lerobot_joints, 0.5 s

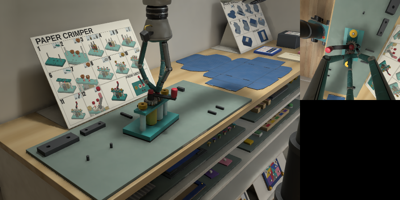R joints 64 23 -84 115 66 -96 100, 451 32 132, 0 0 -100, 98 -18 0, 0, tips 0 -5 200, 4 3 200, -5 3 200. Torso joints 503. Base. Camera -152 692 485, 63 -66 -40, -73 -69 -1
{"j1.pos": 63.6, "j2.pos": 22.7, "j3.pos": -84.3, "j4.pos": 114.8, "j5.pos": 65.8, "j6.pos": -95.7, "j7.pos": 99.9, "grip.pos": 0, "thumb_x.pos": 0.0, "thumb_y.pos": -5.0, "thumb_z.pos": 199.7, "index_x.pos": 4.1, "index_y.pos": 2.8, "index_z.pos": 200.1, "middle_x.pos": -4.9, "middle_y.pos": 2.7, "middle_z.pos": 199.8, "t1.pos": 503.4, "forward.pos": 0.0, "left.pos": 0.0, "turn_left.pos": 0.0}

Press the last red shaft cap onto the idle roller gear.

{"j1.pos": 63.1, "j2.pos": 22.3, "j3.pos": -84.9, "j4.pos": 113.9, "j5.pos": 65.1, "j6.pos": -95.1, "j7.pos": 99.6, "grip.pos": 2, "thumb_x.pos": 0.0, "thumb_y.pos": 5.8, "thumb_z.pos": 195.7, "index_x.pos": -8.1, "index_y.pos": -4.9, "index_z.pos": 194.7, "middle_x.pos": 6.9, "middle_y.pos": -3.7, "middle_z.pos": 194.5, "t1.pos": 503.2, "forward.pos": 0.0, "left.pos": -0.1, "turn_left.pos": 0.0}
